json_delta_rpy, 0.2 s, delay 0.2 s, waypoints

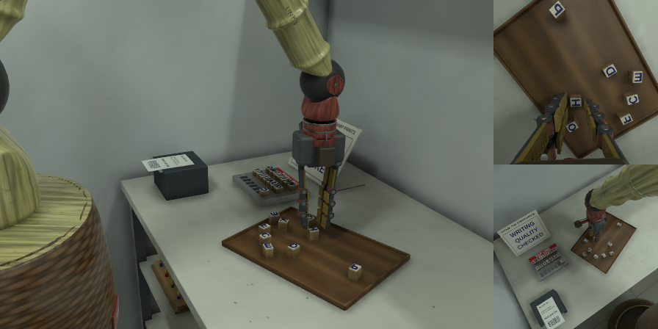R 577 205 56, -1 0 -100, -99 -12 1, 28. Base. Camera 330 -682 531, 11 92 -37, 99 -12 0

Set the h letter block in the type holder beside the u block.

{"arm": {"position": {"x": 0.0, "y": 0.0, "z": -14.0}, "rotation": {"roll": -0.2, "pitch": -0.1, "yaw": 0.2}}, "base": {"forward": 0.7, "left": 0.7, "turn_left": 0.0}}
